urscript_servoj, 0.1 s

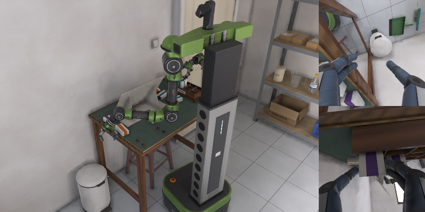R joints 28 32 57 -118 82 -23, 622 -299 916, -16 78 -61, -98 -18 2, 60, tips 0 -39 145, 12 38 147, -12 39 147. L joints 61 -6 106 -4 -55 -162, 309 596 830, 17 3 -98, 26 96 7, 65, tips 0 42 146, 12 -40 146, -12 -40 147. Torso joints 657. Base. Camera -1218 1221 2168, 68 -48 -55, -57 -82 0
servoj([0.4830, 0.5551, 0.9892, -2.0669, 1.4375, -0.4006]) # right
rq_move(134) # right
set_thumb([0.000, -0.039, 0.145]) # right
set_index([0.012, 0.038, 0.147]) # right
set_middle([-0.012, 0.039, 0.147]) # right
servoj([1.0571, -0.0961, 1.8423, -0.0638, -0.9616, -2.8209]) # left
rq_move(123) # left
set_thumb([0.000, 0.042, 0.146]) # left
set_index([0.012, -0.040, 0.146]) # left
set_middle([-0.012, -0.040, 0.147]) # left
set_torso([0.657])
set_base([0.000, 0.000, 0.0000])

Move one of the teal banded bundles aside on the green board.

servoj([0.4841, 0.5517, 1.0338, -2.0712, 1.4580, -0.3652]) # right
rq_move(133) # right
set_index([0.012, 0.039, 0.147]) # right
servoj([1.0575, -0.0959, 1.8420, -0.0630, -0.9622, -2.8214]) # left
rq_move(122) # left
set_index([0.012, -0.041, 0.146]) # left
set_base([0.000, 0.000, 0.0001])
